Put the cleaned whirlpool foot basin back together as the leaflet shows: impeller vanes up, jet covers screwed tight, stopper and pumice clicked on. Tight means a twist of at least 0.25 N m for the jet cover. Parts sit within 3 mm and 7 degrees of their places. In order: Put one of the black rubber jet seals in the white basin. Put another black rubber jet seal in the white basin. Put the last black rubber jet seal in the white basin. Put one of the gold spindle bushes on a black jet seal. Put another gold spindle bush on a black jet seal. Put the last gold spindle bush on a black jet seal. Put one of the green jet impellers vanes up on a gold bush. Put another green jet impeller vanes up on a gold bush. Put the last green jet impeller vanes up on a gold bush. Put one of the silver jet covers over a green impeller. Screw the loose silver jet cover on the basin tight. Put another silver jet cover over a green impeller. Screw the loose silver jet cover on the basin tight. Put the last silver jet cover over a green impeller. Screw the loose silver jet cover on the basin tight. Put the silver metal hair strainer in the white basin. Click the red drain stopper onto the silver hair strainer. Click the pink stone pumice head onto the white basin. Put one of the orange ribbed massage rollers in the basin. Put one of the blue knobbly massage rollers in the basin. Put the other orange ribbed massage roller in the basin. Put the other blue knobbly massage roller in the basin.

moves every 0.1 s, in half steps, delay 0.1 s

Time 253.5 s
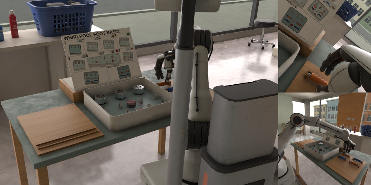C525 R539675680498600503447497585041t521536677i534598678m509597678r486558593l470556584e559585553

R500528498
R500532498
R500522500
R500514498
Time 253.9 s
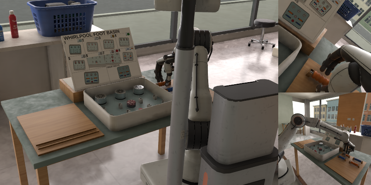C525 R539681680498600503447497585041t521536677i534598678m509597678r486558593l470556584e559586555

Rt500503500i500497500m500496500
R500498498t500509500i500491500m500491500
R500498500t500512500i500488500m500487500
R500500500t500512500i500488500m500494500
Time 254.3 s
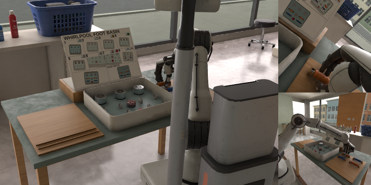C525 R539682680498600503447496585025t522544677i534590678m509589679r486558593l470556584e559586555

Rt500504500i500499500m500500499
R502500496t500504498i499498499m500496498
Rt501508496i499495497m499493497r500500496l500501497
R502494498t501512496i499492497m499491497l501500496
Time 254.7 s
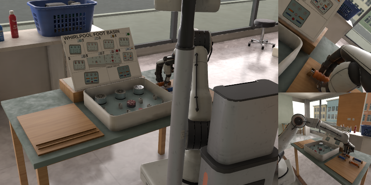C525 R539682680498600503447496585022t521545677i534589679m509589679r486558593l470556584e559586555

R502486498r500500496l501501496
R502476496t501511497r500500496l501501496
R500470496r500501496
R500466498r500501496l500501497
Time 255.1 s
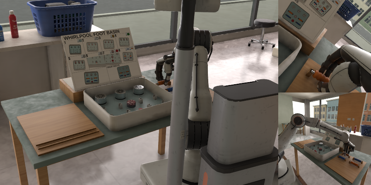C525 R539679680498600503447496585021t521545676i534587678m509587678r486558587l470557579e559586554

R500468498t501512497r500501496l500501497
R500478500
Rr500501496l500501497
hold
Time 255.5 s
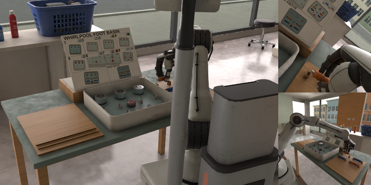C525 R539673680498600503447496585021t521545676i534587678m509587678r486559583l469558575e559585553

hold
R491472487r499502498l500501499
R478446473
R460440451
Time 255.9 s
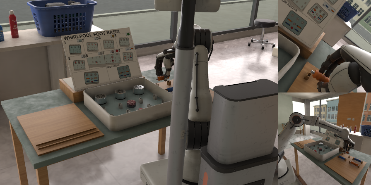C525 R538670678497600503447496585021t521545676i534587678m509587678r486560580l469560573e559584552

R445454432
R436466420
R434476418
R434486418
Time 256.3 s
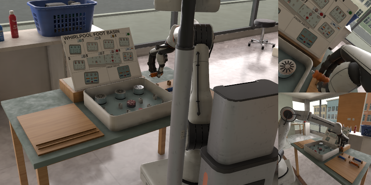C525 R526661664498600504448496585021t521545676i534587678m509587678r486561579l469560572e556576537

R434488416
R434492418
R434494418
R434498418
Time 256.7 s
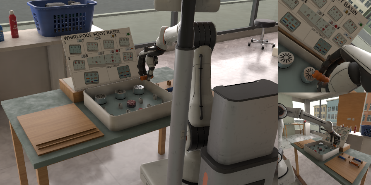C525 R511659646498600504448496585021t521545676i534587678m509587678r486561579l469560572e554571522

R434498418
R436500422
R436502420
R434504420
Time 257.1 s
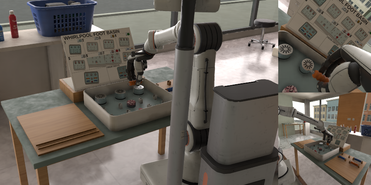C525 R495659626498600504448496585021t521545676i534587678m509587678r486561579l469560572e555569506

R432506421
R432510421
R434516422
R437528424
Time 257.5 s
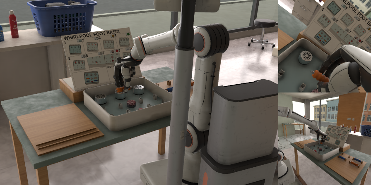C525 R480662608498600504447496585021t521545676i534587678m509587678r486561579l469560572e559568500

R443540430
R460548451
R480546473
R493534490
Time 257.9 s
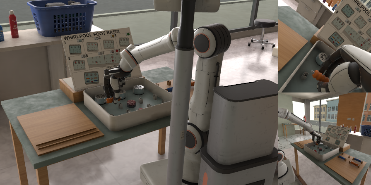C525 R471670598499600504447496585021t522545676i534587678m509587678r486561579l469560572e559568500

R500518498
R502508500
R502504500
R502502500
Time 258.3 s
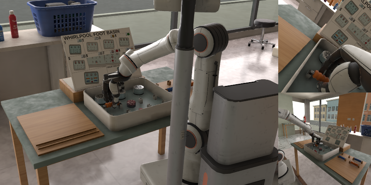C525 R470675597498600503447497585021t522545676i534587678m509587678r486561579l469560572e557568502

hold
hold
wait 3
R504498502
hold
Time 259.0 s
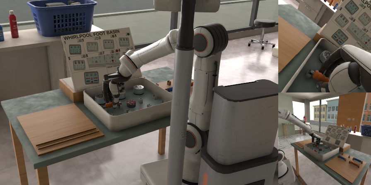C525 R470675597498600503447497585021t522545676i534587678m509587678r486561579l469560572e557568502

hold
hold
R500502500502498498500
R500508500
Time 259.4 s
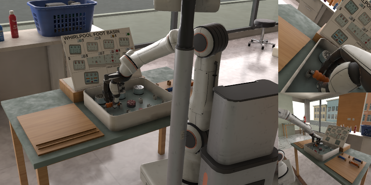C525 R470675597498600503447496585021t522545676i534587678m509587678r486561579l469560572e557568502

R502510500502498498500
R502512500t500513497m500494498
R502510500500500500500
R502506500
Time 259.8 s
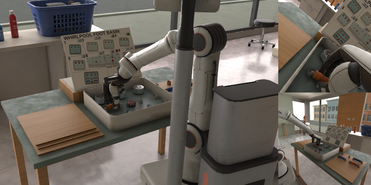C525 R470678597500600504446497584021t521545677i534587678m509587678r486561579l469560572e556568503

R502502500
R502502500
hold
hold
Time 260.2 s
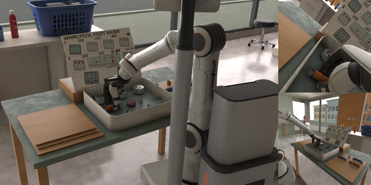C525 R470679597499600504446497584021t521545677i534587678m509587678r486561579l469560572e556568503

hold
Rt500506498i499497499m500497499
R502498500t500499500i500499500m500499500
R502496500i500501500m500501500
R502492500t500499500i500502500m500502500
R502472502t500499500i500503500m500503500
R509450507t500498500i500503500m500503500
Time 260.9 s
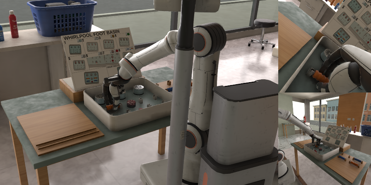C525 R470678597500600504446497584025t521543677i534589678m509589679r486561579l469560572e556568503

R526430522t500494500i500506500m500507500r500500504l501497503
R543428539r500498505l500498504
R558440556m500504499r500497510l501497507
R569460567l501499504
